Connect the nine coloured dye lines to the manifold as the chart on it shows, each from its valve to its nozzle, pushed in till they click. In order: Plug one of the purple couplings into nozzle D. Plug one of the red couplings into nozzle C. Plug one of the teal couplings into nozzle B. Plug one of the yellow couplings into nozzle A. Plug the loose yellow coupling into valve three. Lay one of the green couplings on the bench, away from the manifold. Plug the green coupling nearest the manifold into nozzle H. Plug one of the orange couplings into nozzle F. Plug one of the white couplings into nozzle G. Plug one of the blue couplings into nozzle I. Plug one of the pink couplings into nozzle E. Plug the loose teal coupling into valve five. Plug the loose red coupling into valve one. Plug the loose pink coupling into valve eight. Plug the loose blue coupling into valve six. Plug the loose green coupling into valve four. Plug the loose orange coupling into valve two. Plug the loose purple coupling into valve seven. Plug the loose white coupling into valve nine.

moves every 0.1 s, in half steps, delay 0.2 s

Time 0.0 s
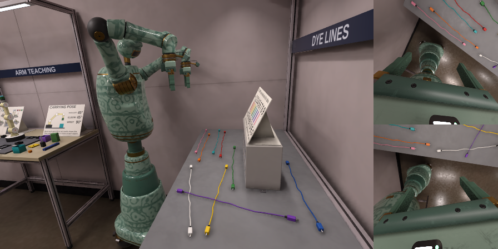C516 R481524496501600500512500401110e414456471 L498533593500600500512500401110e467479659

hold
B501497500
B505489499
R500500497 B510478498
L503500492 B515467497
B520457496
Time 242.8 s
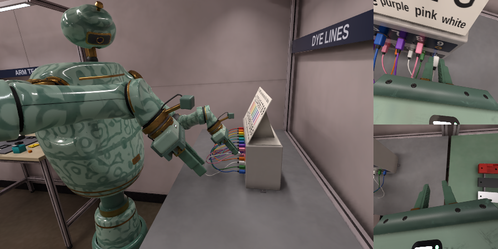C516 R506557352561579501502500400030e423506298 L548594449560579486477500403013e479572516

L500498500
L506496499
L510496497
L511496496
L511496496
L510498497
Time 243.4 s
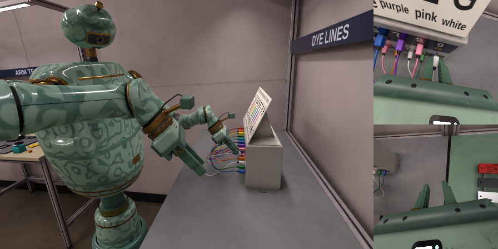C516 R506557352561579501502500400030e423506298 L550594448560579486477500403013e480572515

L510500497
L510500497
L511498498
L514498498
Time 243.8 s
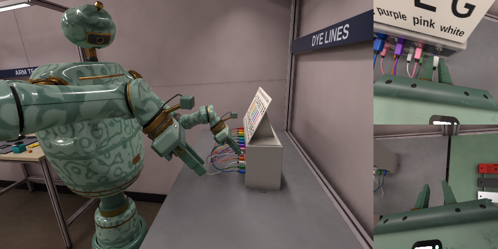C516 R506557352561579501502500400030e423506298 L552594448560579485476500403013e481571514

L517498498
L518498499
L520498497
L520498497
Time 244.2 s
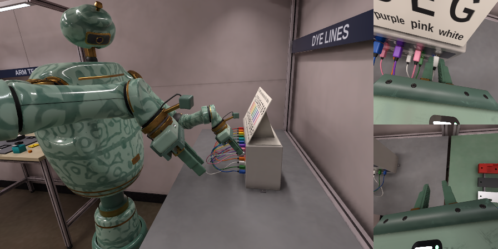C516 R505557352561579501502500400030e423506298 L553594447559579486477500403013e482571513

L503500500498500499500
hold
L503500500500500497500
L503500500
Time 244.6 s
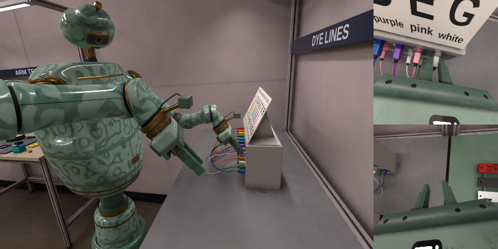C516 R506557352561579501502500400030e423506298 L554594447559580485476500403013e482571513

hold
hold
L500500500
hold
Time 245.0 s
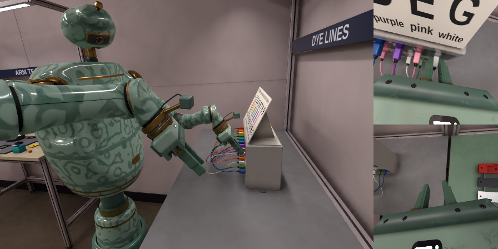C516 R506557352561579501502500400030e423506298 L554594447559579486476500403013e482571513

hold
hold
L500500500500500500517
hold
hold
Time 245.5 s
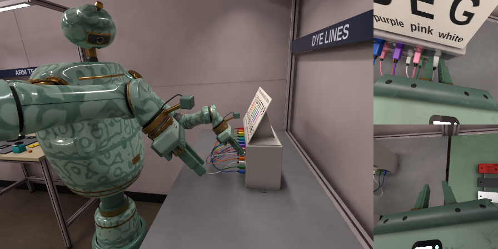C516 R506557352561579501502500400030e423506298 L554594447560579485476500403029e482571513

hold
L499496502
L489478504
L476454509498500499500
L456436522
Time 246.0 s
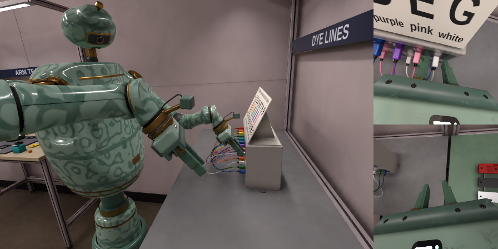C516 R506557352561579501502500400030e423506298 L553592447560579485476500403030e482571513

L442428537
L438434556
L440448570
L448468586
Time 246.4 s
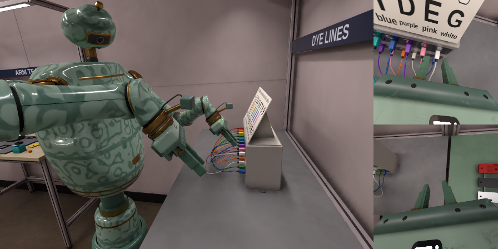C516 R506557352561579502502500400030e423506298 L544580453560578484476499403030e480570520

L456488599
L461498606500498500500
L464500605
L471500586
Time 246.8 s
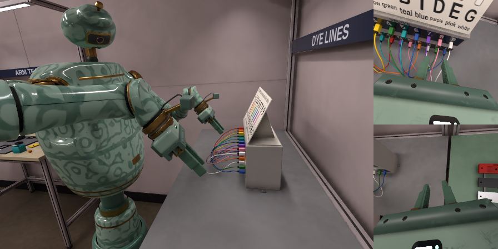C516 R506557352561579502502500400030e423506298 L533574474561578485477499403030e469563540

L478500563
L488500533
L496500512
hold
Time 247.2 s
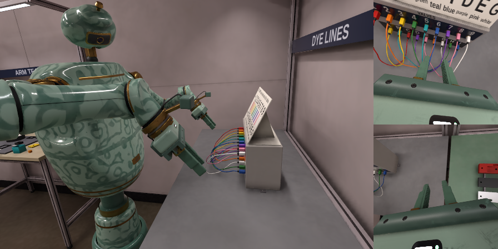C516 R506557352561579502502500400030e423506298 L528574488561578485477499403030e458553555

hold
hold
hold
hold
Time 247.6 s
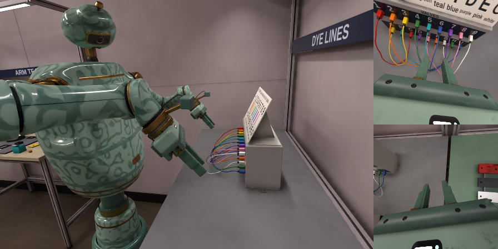C516 R506557352561579501502500400030e423506298 L528574488561578485477499403030e457553555

hold
hold
hold
hold
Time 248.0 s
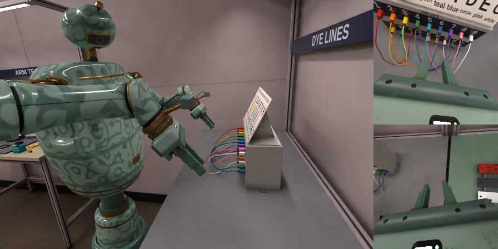C516 R506557352561579501502500400030e423506298 L528574488561578485477499403030e458553555

hold
hold
hold
hold
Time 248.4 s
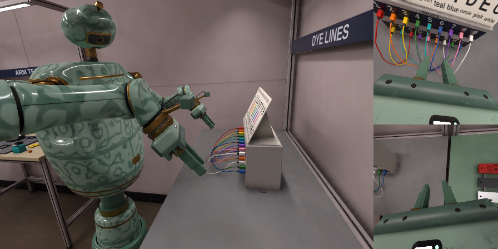C516 R506557352561579501502500400030e423506298 L528574488561578485477499403030e458553555

done
